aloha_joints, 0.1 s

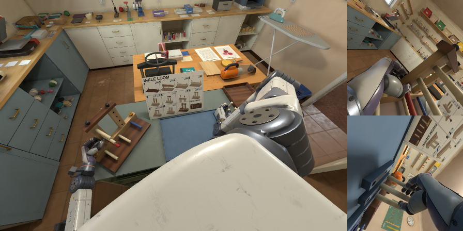R joints 41 72 -122 98 -20 -98 79, 263 -630 958, -9 -98 -20, 100 -9 0, 25, tips 15 27 124, 21 66 126, 4 67 126, -13 67 122, -28 69 109. L joints -1 17 -16 83 -50 18 150, 559 116 996, 39 -91 -11, -92 -39 -2, 16, tips 18 -32 124, 20 -63 126, 3 -63 126, -13 -63 122, -27 -59 108. Torso joints 910. Base. Camera 105 -44 1610, 45 -34 -82, -61 -79 0
[-0.013, 0.299, -0.277, 1.457, -0.876, 0.308, 2.614, 0.17, 0.018, -0.032, 0.124, 0.020, -0.063, 0.126, 0.003, -0.063, 0.126, -0.013, -0.063, 0.122, -0.027, -0.059, 0.108, 0.711, 1.255, -2.122, 1.716, -0.354, -1.704, 1.386, 0.26, 0.015, 0.027, 0.124, 0.021, 0.066, 0.126, 0.004, 0.067, 0.126, -0.013, 0.067, 0.122, -0.028, 0.069, 0.109, 0.910, 0.000, 0.000, 0.000]

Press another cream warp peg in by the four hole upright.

[-0.018, 0.270, -0.254, 1.426, -0.861, 0.340, 2.599, 0.01, 0.020, -0.062, 0.111, 0.020, -0.042, 0.119, 0.004, -0.055, 0.123, -0.012, -0.059, 0.121, -0.027, -0.059, 0.108, 0.713, 1.254, -2.121, 1.715, -0.353, -1.703, 1.382, 0.19, 0.015, 0.032, 0.124, 0.021, 0.060, 0.126, 0.004, 0.061, 0.126, -0.013, 0.062, 0.122, -0.028, 0.064, 0.109, 0.909, 0.000, 0.000, 0.000]
